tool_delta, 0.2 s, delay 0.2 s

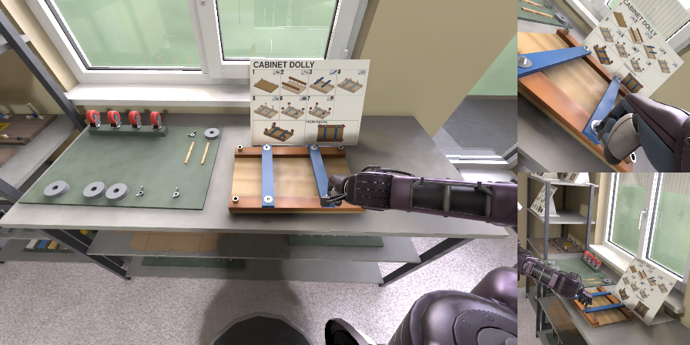R 196 482 320, 0 100 0, 1 0 100, 0, tips 18 37 67, 14 42 105, 5 37 63, -9 34 56, -19 33 50. Base. Head -15 49. Camera 555, 0 75 66, 100 0 0

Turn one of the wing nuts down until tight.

R515522501500500500500t500500500i501496499m500500500r500500500l500500501 B500500500 E501500
